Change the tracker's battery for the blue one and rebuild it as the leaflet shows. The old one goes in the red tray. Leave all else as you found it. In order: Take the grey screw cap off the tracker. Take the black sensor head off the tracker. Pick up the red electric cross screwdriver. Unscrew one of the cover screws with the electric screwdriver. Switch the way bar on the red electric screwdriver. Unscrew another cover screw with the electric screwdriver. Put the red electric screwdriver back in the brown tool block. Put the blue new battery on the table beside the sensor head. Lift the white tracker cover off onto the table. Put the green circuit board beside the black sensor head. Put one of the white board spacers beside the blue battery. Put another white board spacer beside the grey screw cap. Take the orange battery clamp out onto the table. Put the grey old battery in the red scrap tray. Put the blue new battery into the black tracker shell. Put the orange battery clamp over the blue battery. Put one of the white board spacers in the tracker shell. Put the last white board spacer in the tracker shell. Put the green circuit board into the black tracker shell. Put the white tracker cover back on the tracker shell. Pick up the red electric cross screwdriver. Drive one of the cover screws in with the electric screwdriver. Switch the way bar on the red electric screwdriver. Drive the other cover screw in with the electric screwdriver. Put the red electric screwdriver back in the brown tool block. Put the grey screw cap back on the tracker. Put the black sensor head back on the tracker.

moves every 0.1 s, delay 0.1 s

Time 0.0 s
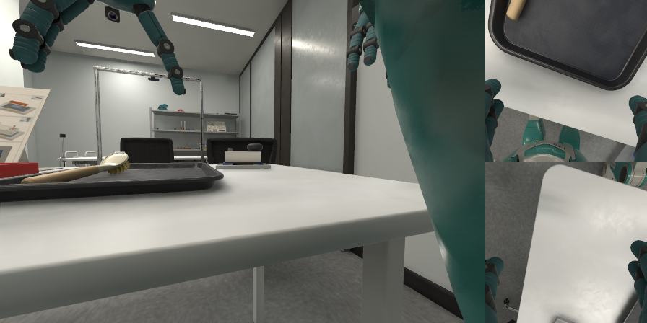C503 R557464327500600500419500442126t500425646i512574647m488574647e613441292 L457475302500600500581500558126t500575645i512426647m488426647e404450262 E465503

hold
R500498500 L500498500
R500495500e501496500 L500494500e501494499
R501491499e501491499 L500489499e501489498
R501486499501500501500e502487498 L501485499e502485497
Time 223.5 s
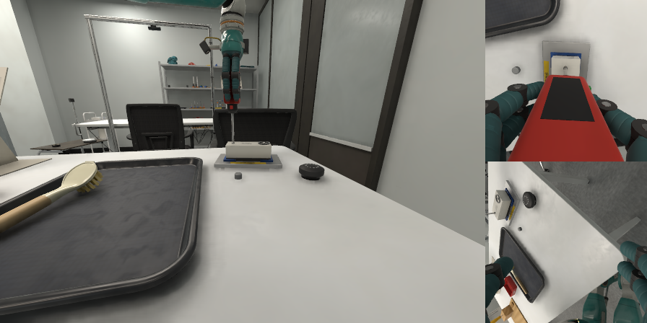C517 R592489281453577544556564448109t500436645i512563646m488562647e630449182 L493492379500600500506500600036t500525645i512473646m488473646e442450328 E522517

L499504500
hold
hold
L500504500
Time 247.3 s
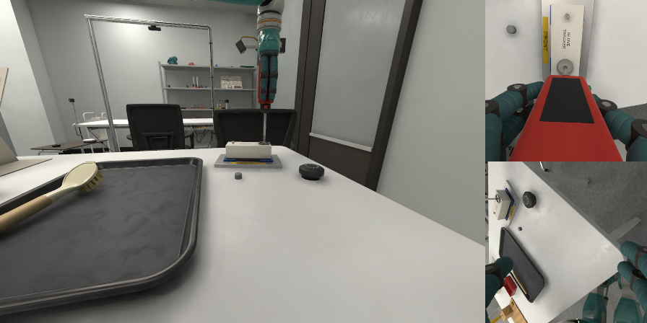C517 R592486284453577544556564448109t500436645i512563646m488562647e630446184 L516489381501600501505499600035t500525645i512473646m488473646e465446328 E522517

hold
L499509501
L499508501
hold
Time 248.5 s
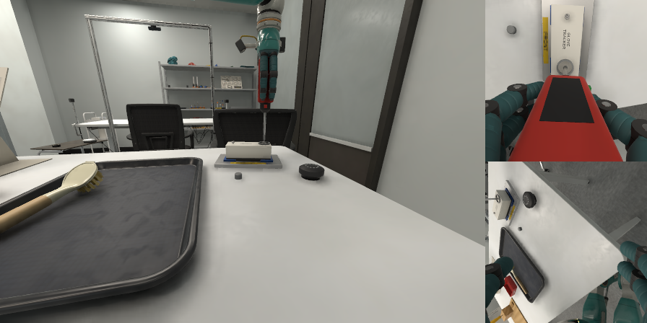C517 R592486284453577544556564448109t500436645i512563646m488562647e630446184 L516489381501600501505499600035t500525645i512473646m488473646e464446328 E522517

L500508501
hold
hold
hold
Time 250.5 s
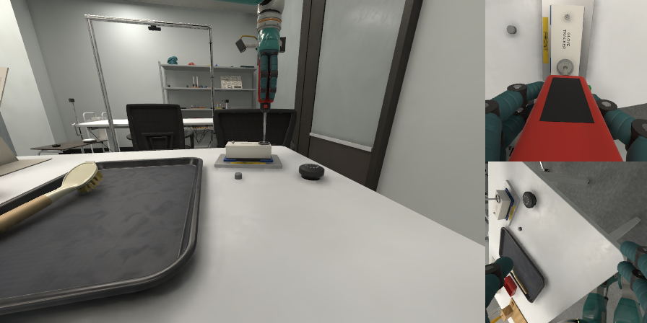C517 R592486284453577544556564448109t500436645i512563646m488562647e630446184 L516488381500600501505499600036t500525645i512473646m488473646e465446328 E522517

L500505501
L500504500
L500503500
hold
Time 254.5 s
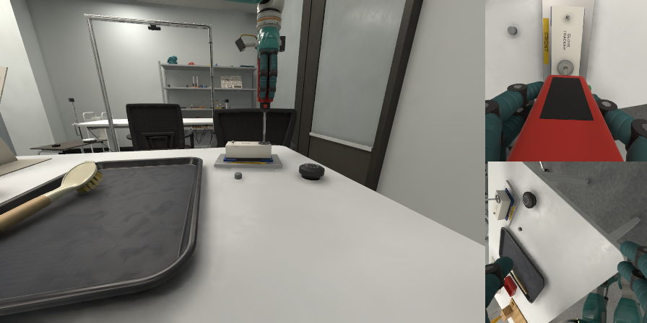C517 R592489281453577544556564448109t500436645i512563646m488562647e630449182 L516491378500600500505500600036t500525645i512473646m488473646e465449325 E522517

L500497500
L500497500
L500497500
L500497500
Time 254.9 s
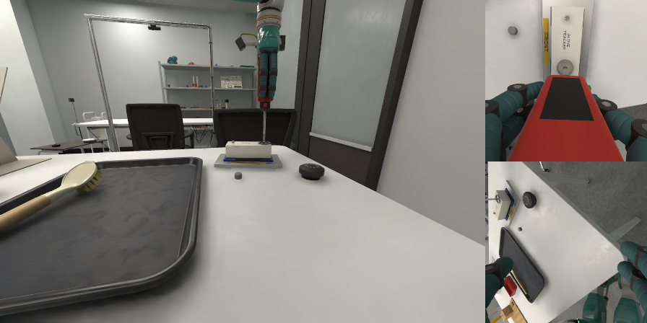C517 R592489281453577544556564448109t500436645i512563646m488562647e630449182 L516491378500600500505500600036t500525645i512473646m488473646e466448325 E522517

L500497500
hold
hold
hold
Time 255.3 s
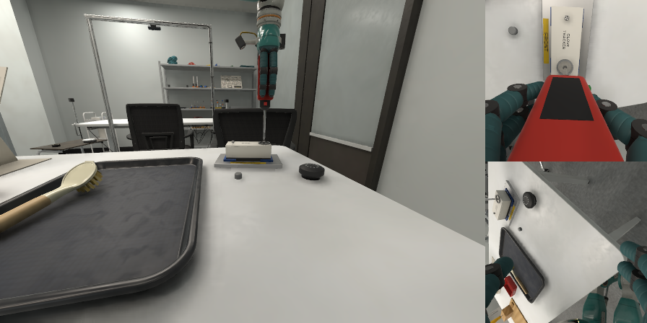C517 R592489281453577544556564448109t500436645i512563646m488562647e630449182 L516490379500600500505500600036t500525645i512473646m488473646e466448325 E522517

L500494499
L499488499
L496482497
L491480493
L482482488
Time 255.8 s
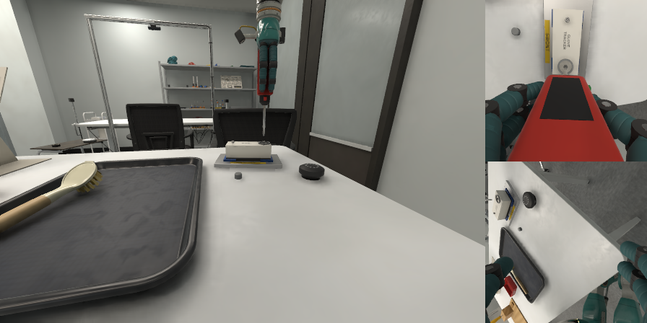C517 R593489281453577544556564448109t500436645i512563646m488562647e630449182 L515485378500600500505500600036t500525645i512473646m488473646e464445325 E522517

L473489483
L467494480
L465495478499500500500e450493499
L464496477
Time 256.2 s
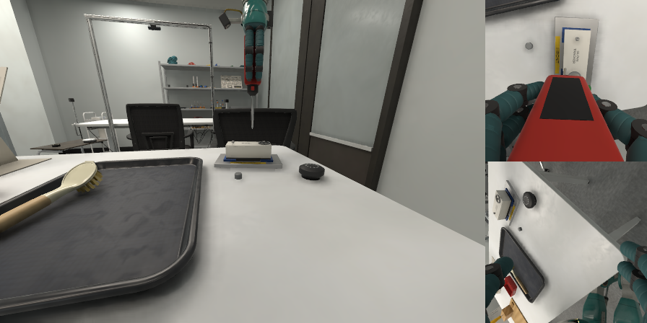C517 R592489281453577544556564448109t500436645i512563646m488562647e630449182 L503481370500600501506499600036t500525645i512473646m488473646e443443326 E522517

L466496476
L466495476
L464495477
L464496477
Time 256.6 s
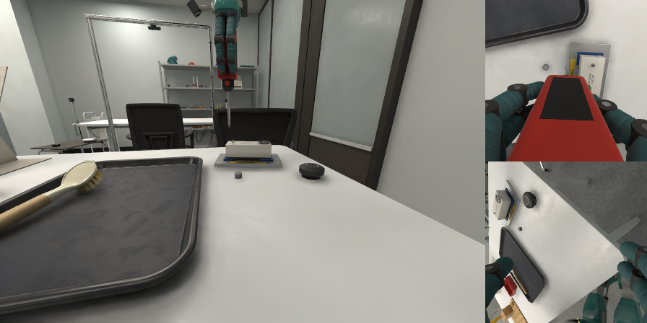C517 R593489281453577544556564448109t500436645i512563646m488562647e630449182 L488479360500600501505499600035t500525645i512473646m488473646e424442323 E522517

L464497477499499500500
L464497477e463497483
L464498476
L465498476
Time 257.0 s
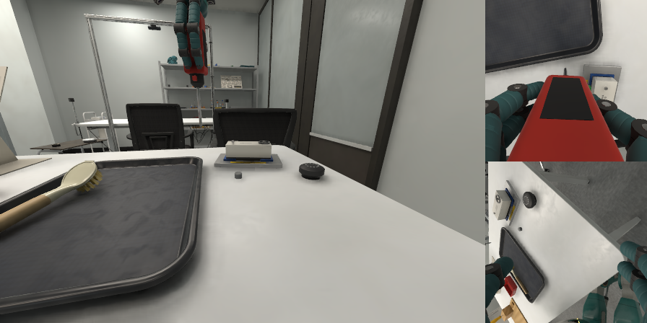C517 R593488281453577544556564448109t500436645i512563646m488562647e630448182 L472478350500600501505499600035t500525645i512473646m488473646e407441315 E522517

L465498477
L466497478
L466498477
L466498476
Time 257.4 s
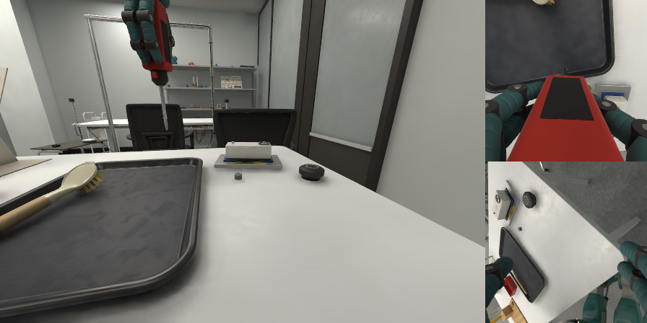C517 R592486284453577544556564448109t500436645i512563646m488562647e630446184 L457475342500600500505500600035t500525645i512473646m488473646e392439306 E522517

L465497476
L464497476
L464498476
L464498475
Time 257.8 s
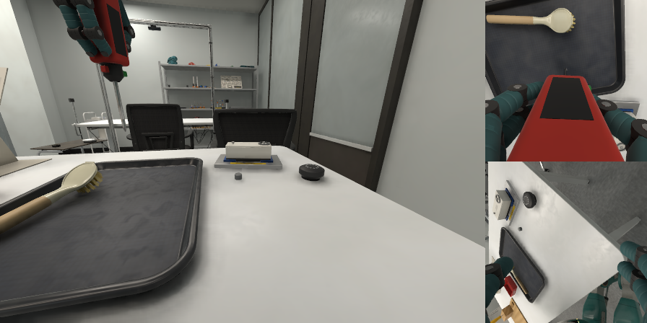C517 R592486284453577544556564448109t500436645i512563646m488562647e630446184 L441474331500600500505500600035t500525645i512473646m488473646e380439291 E522517

L466499476e480505463
L466499477
L467499478
L472499481
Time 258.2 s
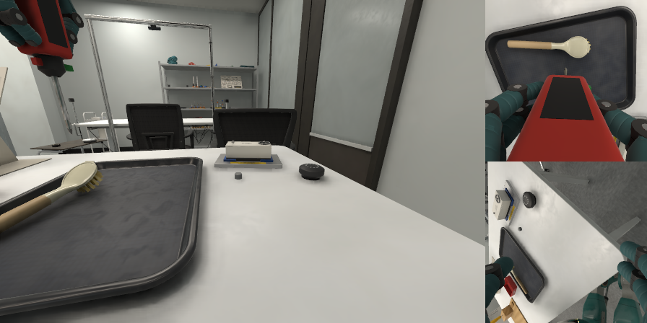C517 R593489281453577544556564448109t500436645i512563646m488562647e630449182 L427477319500600500505500600035t500525645i512473646m488473646e372444271 E522517

L481499487499499501500
L488499492
L493498495
L496498497500500500500
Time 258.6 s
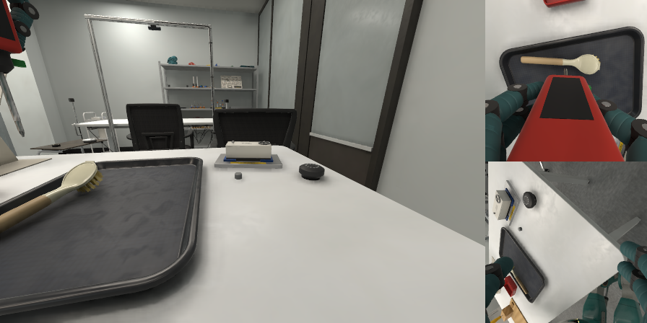C517 R593489281453577544556564448109t500436645i512563646m488562647e630449182 L419477314500600500504500600035t500525645i512473646m488473646e370445264 E522517

hold
hold
hold
B500501502
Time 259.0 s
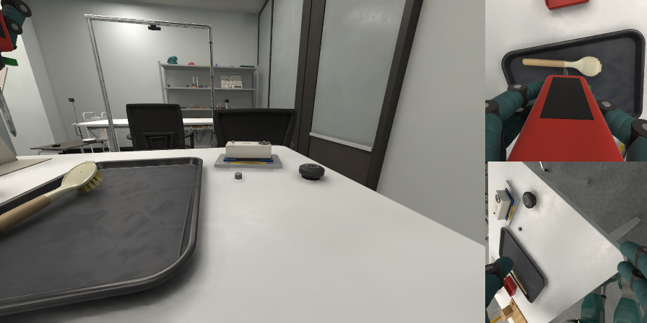C517 R592489281453577544556564448109t500436645i512563646m488562647e630449182 L418477313500600500504500600035t500525645i512473646m488473646e370445263 E522517

B498505506
B496510512
L498500500 B494516519
B493521525
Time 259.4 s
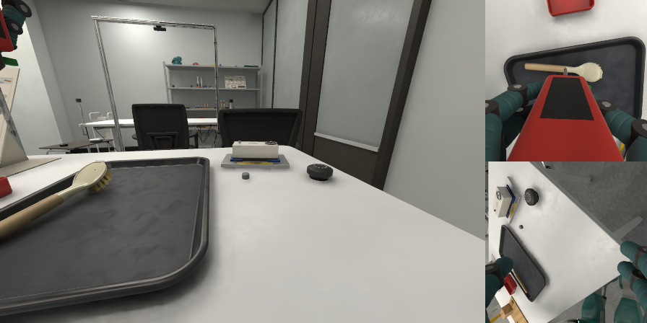C517 R589491285452577543556564448109t500436645i512563646m488562647e628451186 L414479314500600500503500600035t500525645i512473646m488473646e366447264 E522517

B491525530
B489529535
B488532539
B487534542
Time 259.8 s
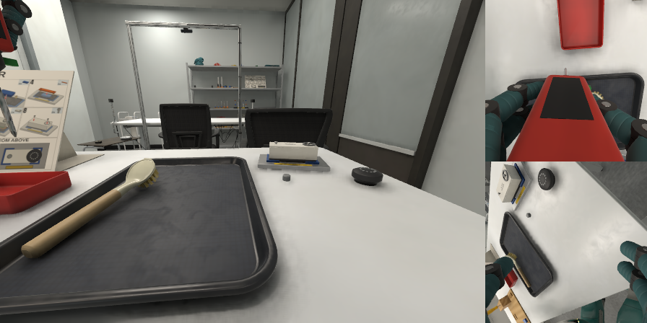C517 R586489286452577542557564449109t500436645i512563646m488562647e627449188 L411477313500600500501500600035t500525645i512473646m488473646e364445262 E522517

B486535543
B486536544
B487535543
B487534542
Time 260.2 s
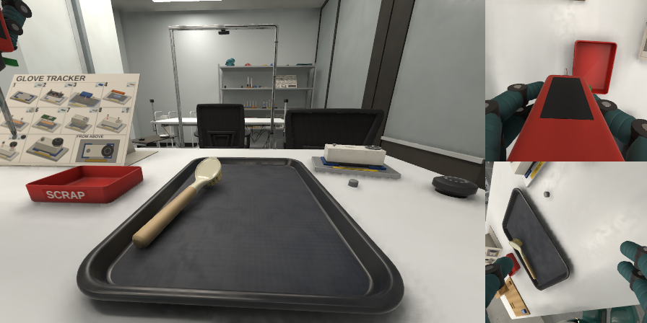C517 R585490286452577542557564449109t500436645i512563646m488562647e626450187 L410478313500600500501500600035t500525645i512473646m488473646e363446261 E522517

B488532540
B489530537
B490527533
B491522527
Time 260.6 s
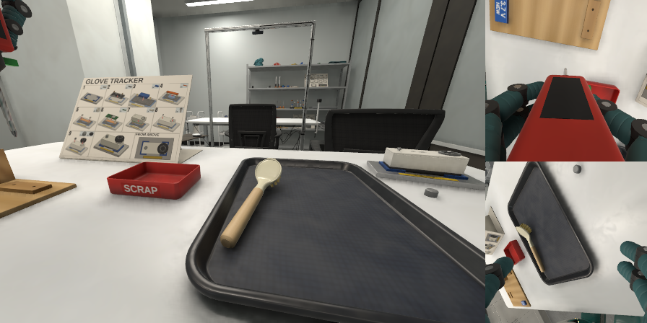C518 R588489280452577543557564449109t500436645i512563646m488562647e627449181 L413477309500600500502500600035t500525645i512473646m488473646e365445259 E522517

B493517522
B496512515
B498507508
hold
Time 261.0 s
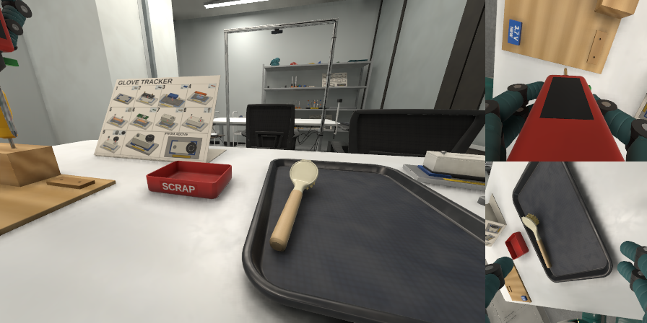C517 R592490283453577544556564448109t500436645i512563646m488562647e630450184 L417478315500600500504500600035t500525645i512473646m488473646e369447266 E522517

hold
hold
hold
hold
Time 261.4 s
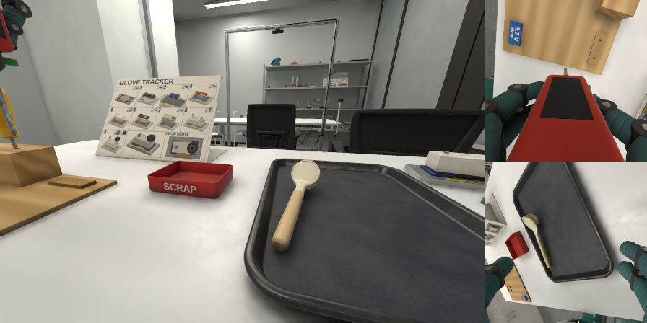C517 R592490283453577544556564447109t500436645i512563646m488562647e630450183 L418478315500600500504500600035t500525645i512473646m488473646e369447266 E522517

hold
E512494
E532485
E549477
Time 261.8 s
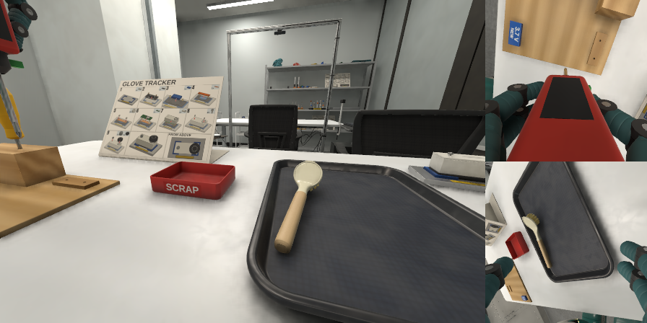C517 R592488282453577544555564447109t500436645i512563646m488562647e629448182 L418476316500600500505500600035t500525645i512473646m488473646e369445266 E525516

E547478
hold
hold
hold
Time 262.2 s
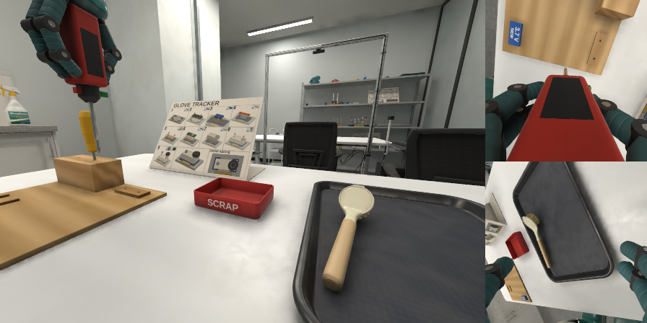C512 R601493261462577552545564438109t500436645i512563646m488562647e620453157 L436481325500600500522500597035t500525645i512473646m488473646e379449285 E534512

hold
hold
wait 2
L495499501
L489499503500501500500e497498490
